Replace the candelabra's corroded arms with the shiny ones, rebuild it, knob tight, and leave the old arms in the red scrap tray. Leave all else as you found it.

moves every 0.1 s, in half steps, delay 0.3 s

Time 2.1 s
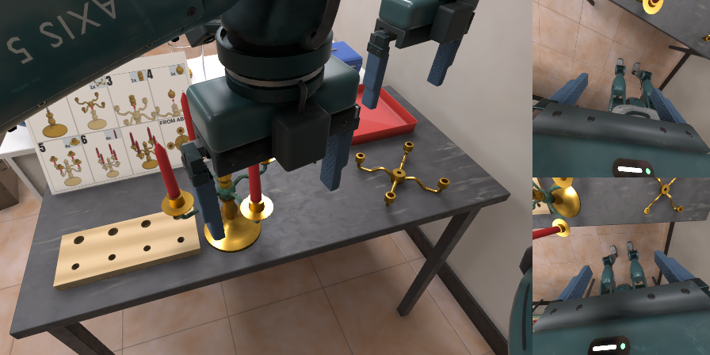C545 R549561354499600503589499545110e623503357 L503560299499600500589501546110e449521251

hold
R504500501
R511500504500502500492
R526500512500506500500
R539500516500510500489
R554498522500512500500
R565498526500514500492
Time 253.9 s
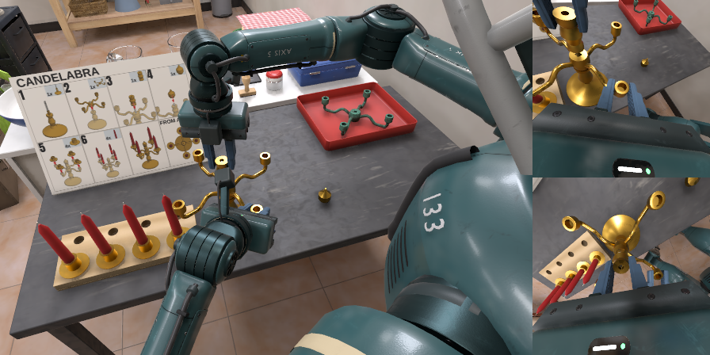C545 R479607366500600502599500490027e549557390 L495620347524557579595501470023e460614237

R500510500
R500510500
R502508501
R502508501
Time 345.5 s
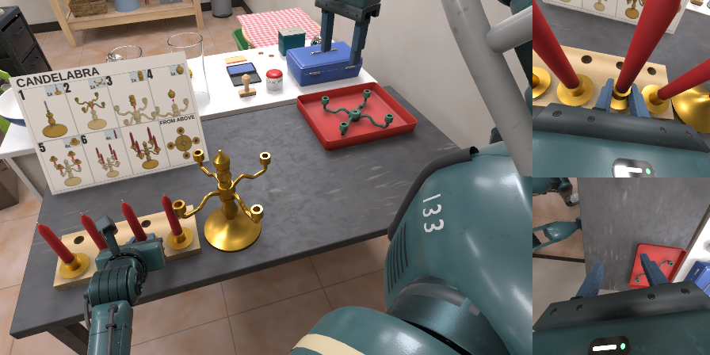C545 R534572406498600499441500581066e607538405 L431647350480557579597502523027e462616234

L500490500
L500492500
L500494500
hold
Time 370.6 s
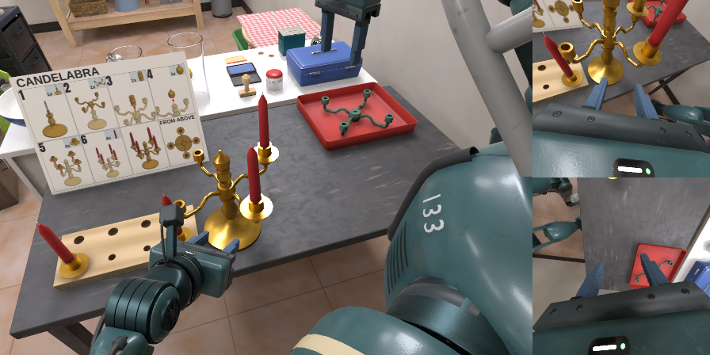C545 R534572406498600499441500581066e607538405 L479619330522557579596502472046e456586212

L459530491500504500500
L460528497500504500500
L459530501500504500500
L460530507500506500500
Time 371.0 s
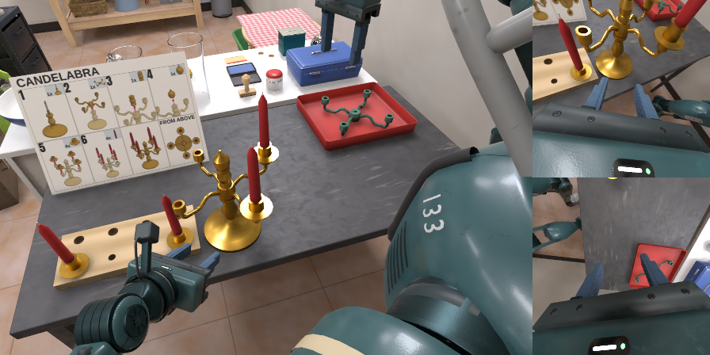C545 R534572406498600499441500581066e607538405 L469626328525557578595501468046e457586211

L460530510500506500500
L461530515499506502500
L463528519499506502500
L463524525500506500500
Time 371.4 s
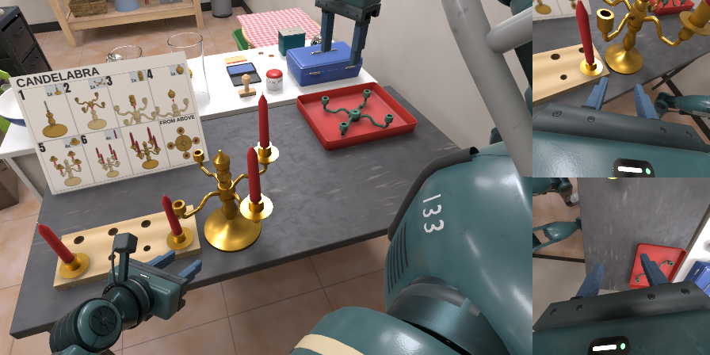C545 R534572406498600499441500581066e607538405 L460633329529557577594501465046e457589213

L465524529500504500500
L466526532500504500500
L469526531499506502500
L476522535499506502500
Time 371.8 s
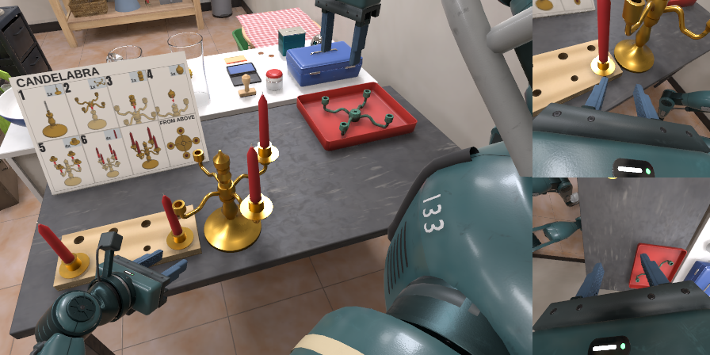C545 R534572406498600499441500581066e607538405 L452639334532557576592501460046e456597219

L485520536500504500500
L495516536e494512538
L503510532
L507506530
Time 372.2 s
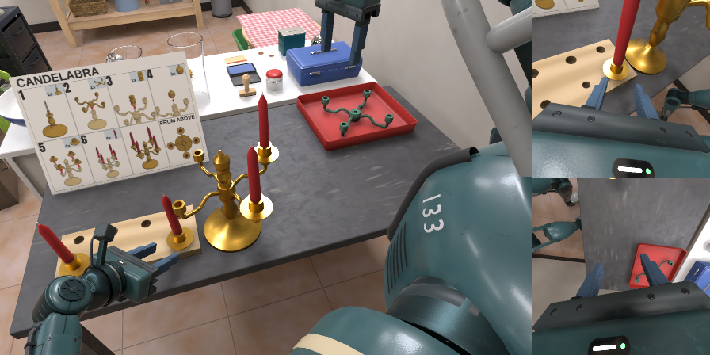C545 R534572406498600499441500581066e607538405 L446644341535557574590501456046e455604230

L511506528
L514506528
L514506528
L511504526
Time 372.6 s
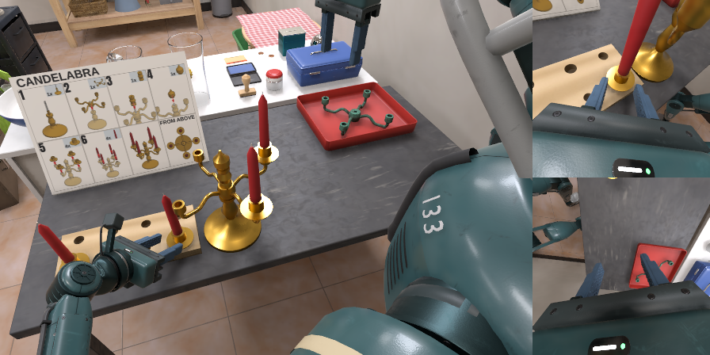C545 R534572406498600499441500580066e607539405 L447646348536557574590501456046e454606237

L510502520
L509502514
L506502509
hold
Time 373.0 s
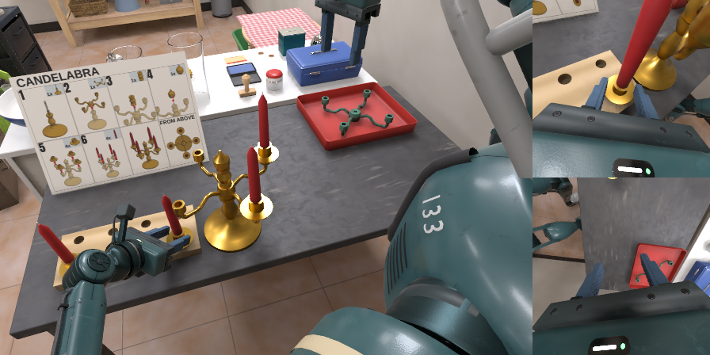C545 R534572406498600499441500580066e607539405 L449647354536557574590501456046e454608242

hold
hold
L500504500500500500496
L500506500500500500460
L500504500500500500460
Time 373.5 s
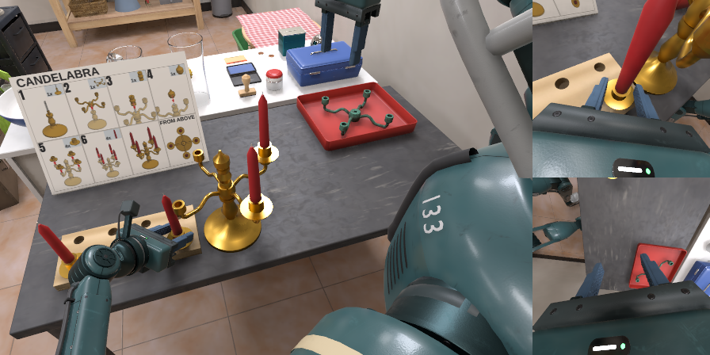C545 R534572406498600499441500580066e607539405 L450648356535557574590501456046e454609244

L500502500500500500467
hold
hold
hold
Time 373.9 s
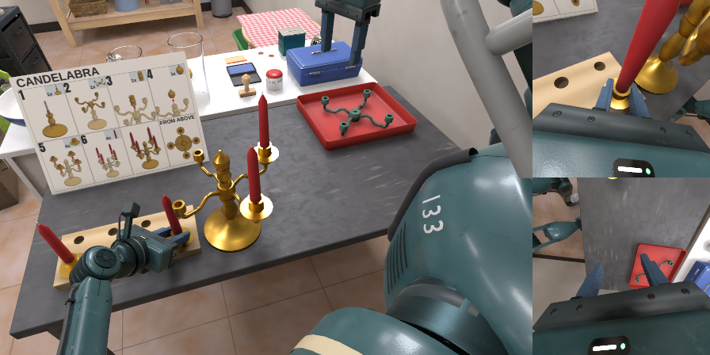C545 R534572406498600499441500581066e607539405 L450649356535557574590501456027e455609244

L500500500
hold
L500496500
L500492500
L500488500
L500488500
L500488500
L498486499
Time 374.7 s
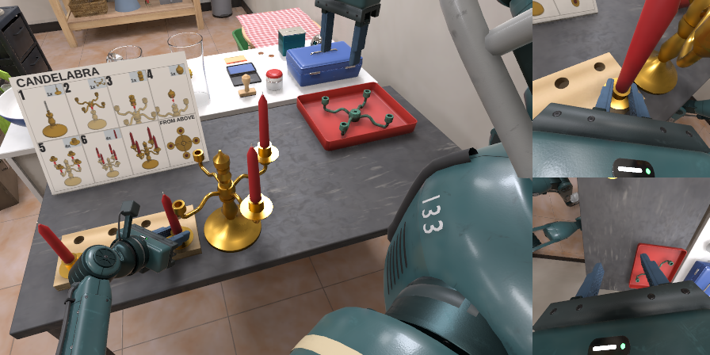C545 R534572406498600499441500581066e607539405 L450648356535557574590501456026e454609244

L498486499
L500488500
L500490500
L500492500
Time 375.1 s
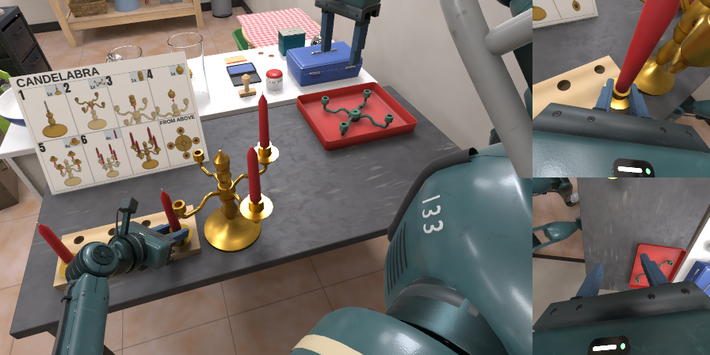C545 R534572406498600499441500581066e607539405 L450645356535557574590501456026e454608244

L500494500
hold
hold
L499498502
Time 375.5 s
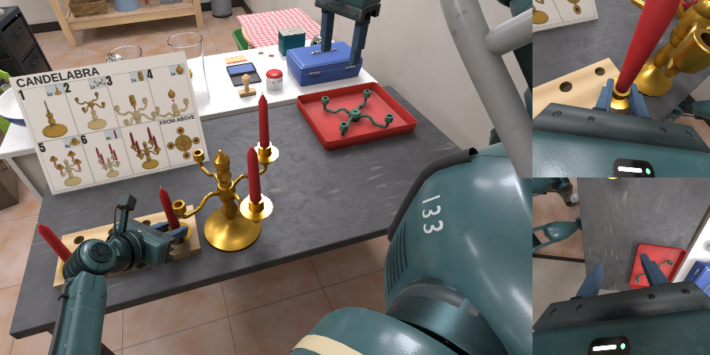C545 R534572406498600499441500581066e607539405 L450643356535557574590501456026e454607243

L494496501
L488494503
L482492504
L479488504
L475484506
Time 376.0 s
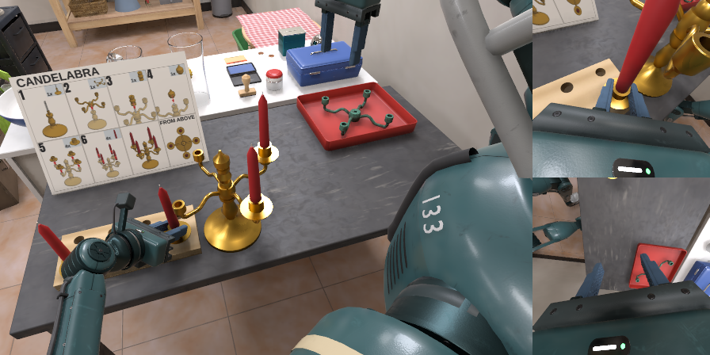C545 R534572406498600499441500581066e607539405 L450643356535557574590501456026e453607244

L474478505
L480472503
L486460502
L493452500e488474499
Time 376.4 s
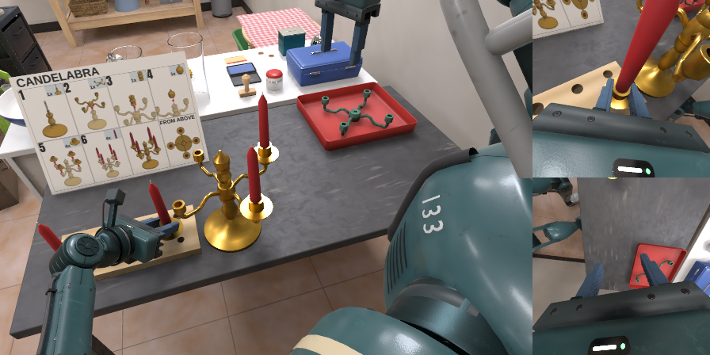C545 R534572406498600499441500581066e607539405 L446641357536557574590501456026e453606246

L497446500
L499448502
L499448502
L497446500
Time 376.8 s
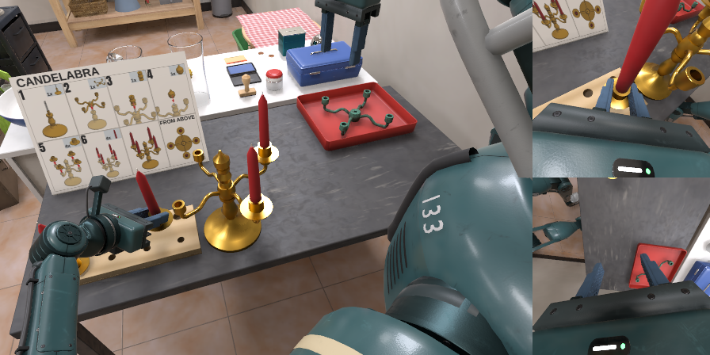C545 R534572406498600499441500580066e607538405 L442632357535557574590501456026e451602247

L500448503
L504450508
L509454514
L511456518
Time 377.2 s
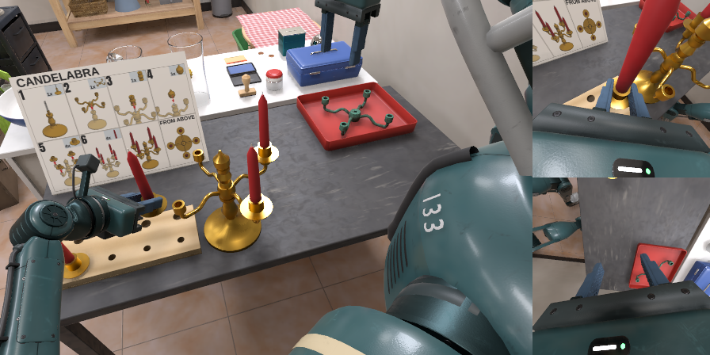C545 R534572406498600499441500581066e607538405 L442622357535557574590501456026e449598247

L516460522
L519464524
L521468529
L524472531
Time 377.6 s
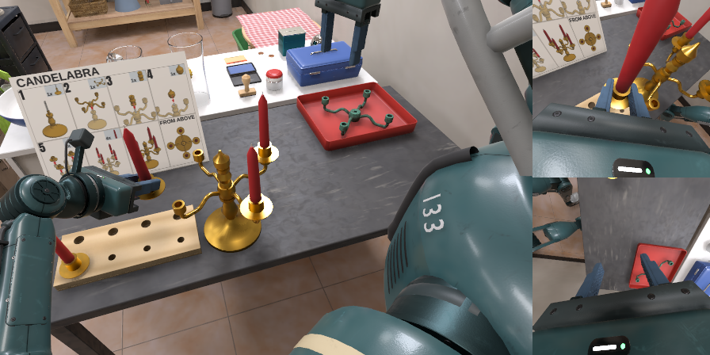C545 R534572406498600499441500581066e607538405 L443612360535557574590501456026e447594250

L523480533e497488528
L522488534
L522494534502500501500
L525498537
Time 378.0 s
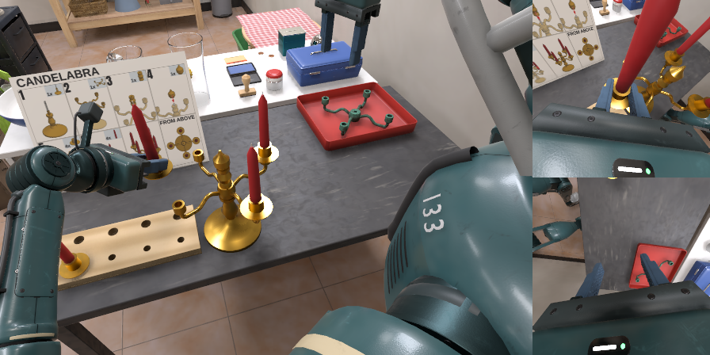C545 R534572406498600499441500581066e607538405 L447604366535557574590501456026e447592256

L525500537
L522500537
L522500537
L523500535
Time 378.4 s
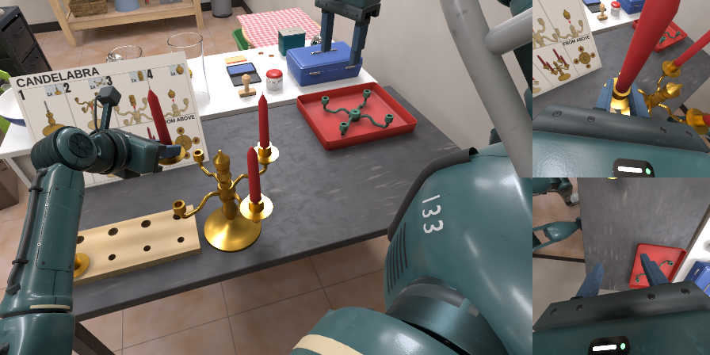C545 R534572406498600499441500580066e607539405 L452602373535557574590502456026e447591263

L525502534
L523504533
L516508522
L507512510
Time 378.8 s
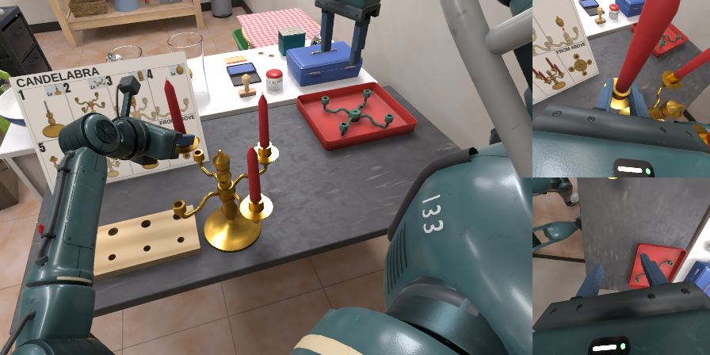C545 R534572406498600499441500580066e607539405 L457602381535557574590502456026e448591270

L500514503
L500512500
L498508499
L498504499
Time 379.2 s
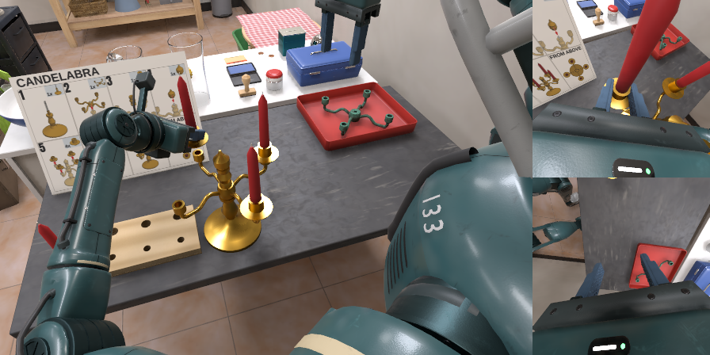C545 R534572406498600499441500580066e607539405 L461604388535557574590502456026e450592275

hold
hold
hold
L501500498
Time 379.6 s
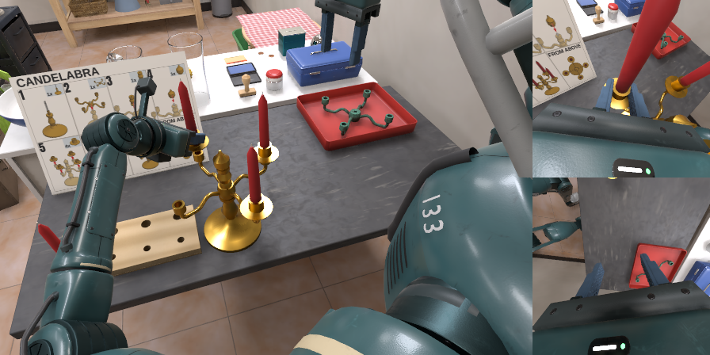C545 R534572406498600499441500580066e607539405 L461606388535557574590502456026e450593274

hold
L502502501
L502504501
L502506501
L500508500
L500510500e500496497
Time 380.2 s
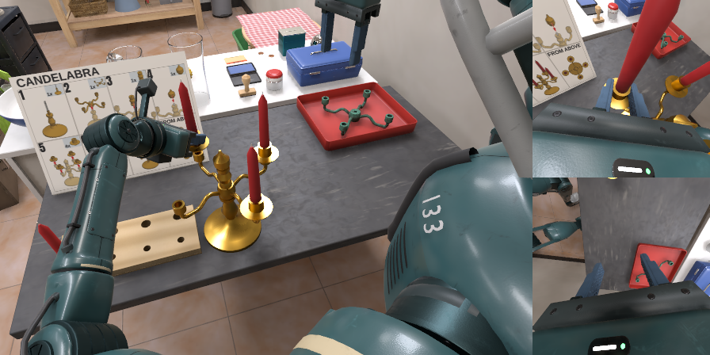C545 R534572406498600499441500581066e607539405 L461607388535557574590502456026e450593274

L500508500
L501508498
L501510498
L500508500
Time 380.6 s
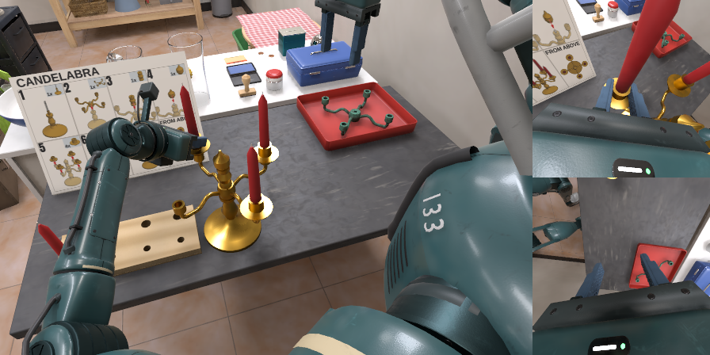C545 R534572406498600499441500581066e607538405 L461609388535557574590502456026e450594274

L500508500
L500510500
L500510500
L500508500
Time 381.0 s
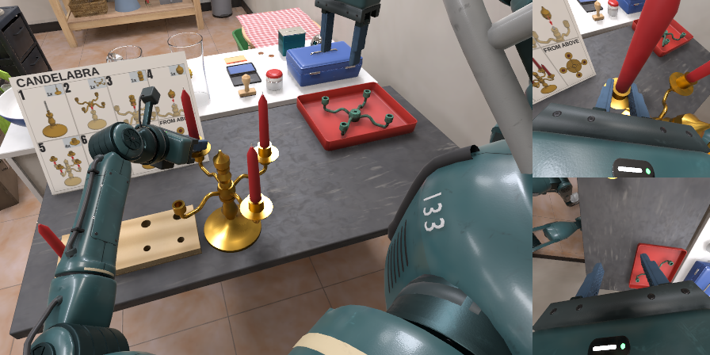C545 R534572406498600499441500581066e607538405 L462611388535557574590502456026e450594274

L498508499
L500500500
hold
hold
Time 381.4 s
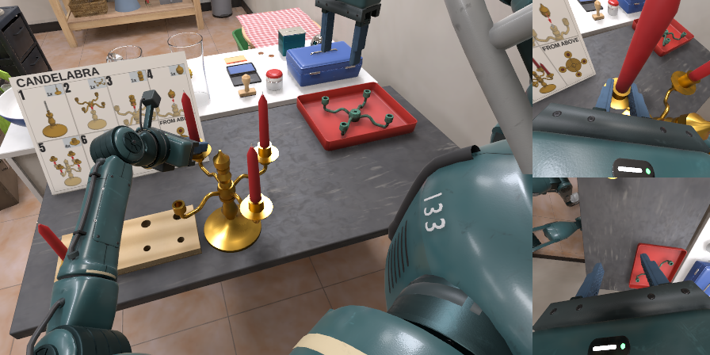C545 R534572406498600499441500581066e607538405 L462612388535557575590502456026e451595274

hold
hold
hold
L500500500500500500520
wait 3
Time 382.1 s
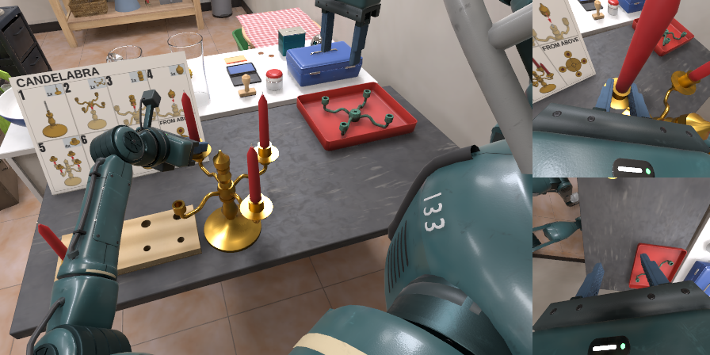C545 R534572406498600499441500581066e607538405 L461612388535557574590502456026e451595274

hold
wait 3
L496500495
L496500489
L492498484
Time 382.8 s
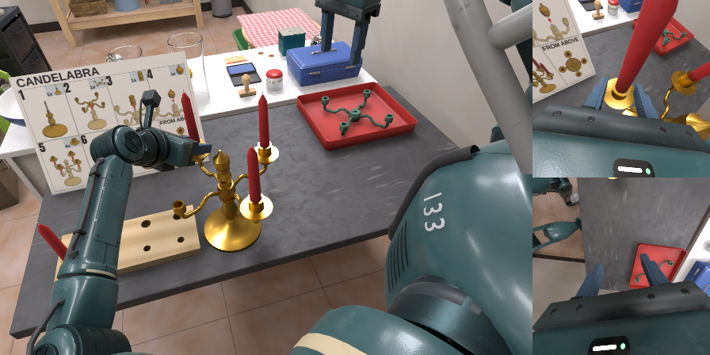C545 R534572406498600499441500581066e607538405 L462612388535557574590502456046e451595274

L487496478
L486494472
L484494468
L484494465
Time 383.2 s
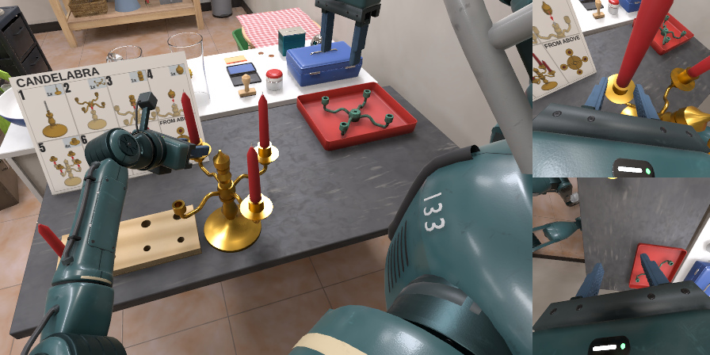C545 R534572406498600499441500581066e607538405 L460612385535557574590502456046e450595272

L482494464
L481494466
L479494464
L476494462498498499500
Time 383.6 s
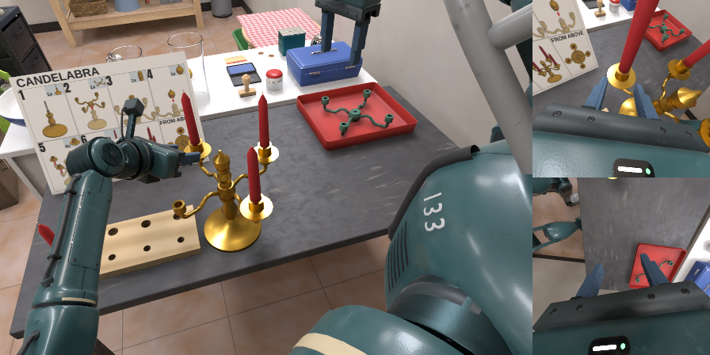C545 R534572406498600499441500581066e607538405 L457610379535557574590502456046e449595265

L473496459498494499500
L467496457500490500500
L465496456500488500500
L465498453500488500500e497486450
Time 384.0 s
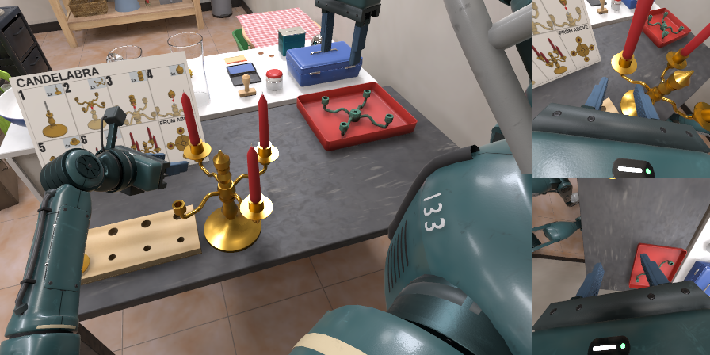C545 R534572406498600499441500581066e607538405 L452609369534557574590502457046e448595258

L464498455500490500500
L465498456500490500500
L464498458500488500500
L463496457500488500500
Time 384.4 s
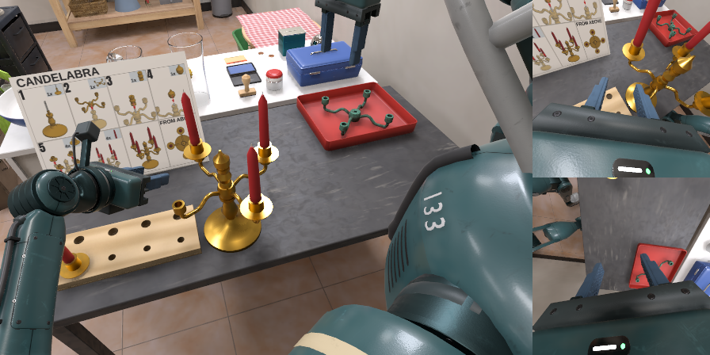C545 R534572406498600499441500580066e607538405 L444608359527557577594502465046e447593247

L463496457500488500500
L463500457500488500500
L463502457500488500500
L461510458498486499500
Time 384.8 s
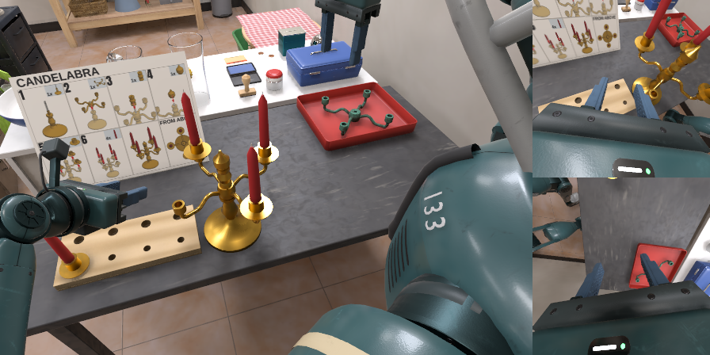C545 R534572406498600499441500581066e607538405 L436608350520557579597502474046e448591237

L461518463498486499500
L461524465500484500500
L461532468500482500500
L465538473500482500500
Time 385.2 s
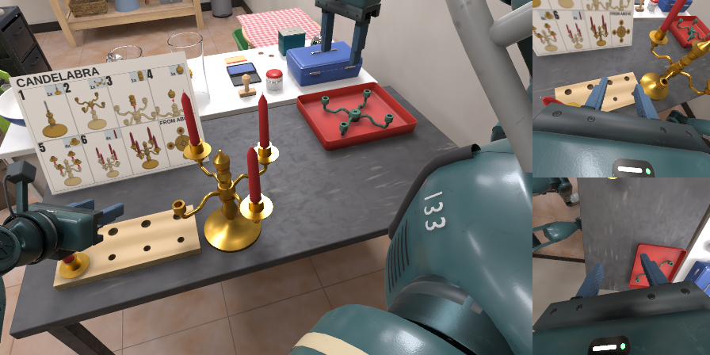C545 R534572406498600499441500581066e607538405 L428609340513557581599501484046e450589228

L466544479500482500500
L468546483500484500500e505498486
L469548484500484500500
L469546484499484502500
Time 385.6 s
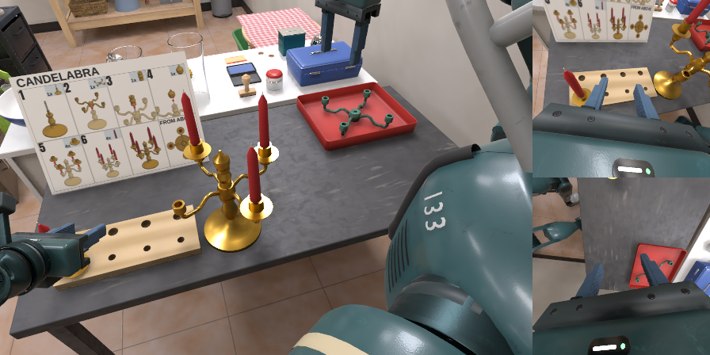C545 R534572406498600499441500581066e607538405 L419616334502557582600501497046e452588222

L470548483499484502500
L469546484500482500500
L469548484500482500500
L469548484500484500500
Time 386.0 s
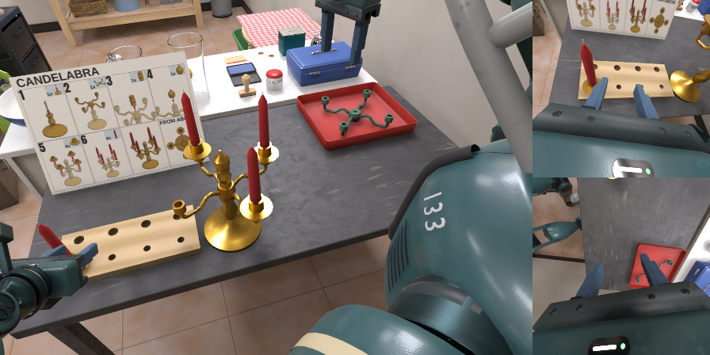C545 R534572406498600499441500581066e607538405 L413626330493558581600501508046e453589220

L469548484500484500500
L469544491500484500500
L470540503500484500500
L476530515
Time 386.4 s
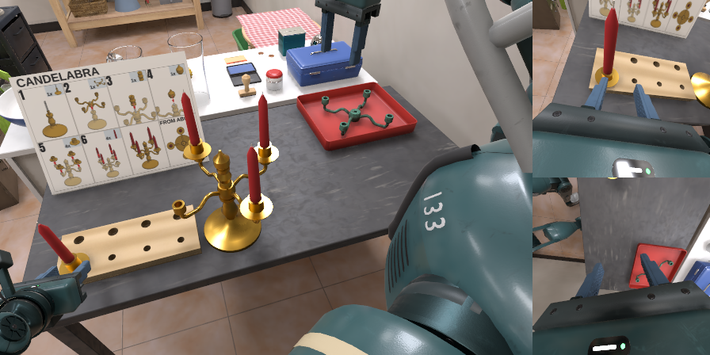C545 R534572406498600499441500581066e607538405 L406637326481557580598501522046e454591219

L481518521
L485510526
L490508530
L491506531
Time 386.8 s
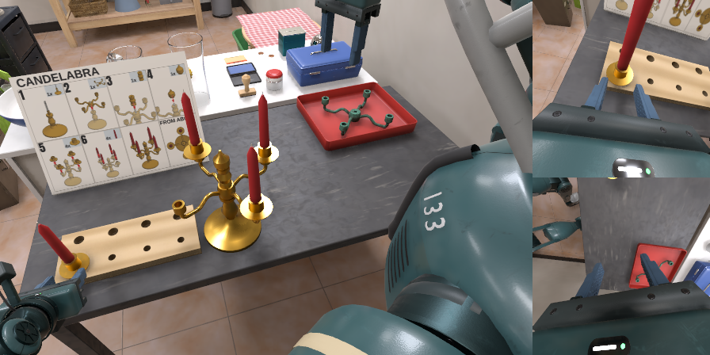C545 R534572406498600499441500581066e607538405 L400645328475557578595501530046e454596223

L490504530
L492506527500498500500
L493504522
L495502516
